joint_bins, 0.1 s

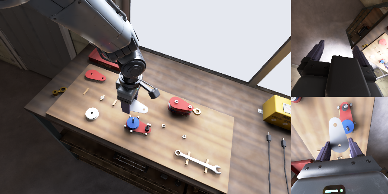R joints -4 130 -50 110 -28 23 40, 248 -636 112, 0 0 -100, -91 41 0, 56. L joints 129 -3 -115 66 -84 46 153, 527 -7 349, 0 0 -100, 0 -100 0, 94. Torso joints 547. Camera -86 -631 632, 57 -10 -82, -5 -99 9

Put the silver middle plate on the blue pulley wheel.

131 129 121 129 131 128 125 126 128 128 128 128 128 128 128 255 128
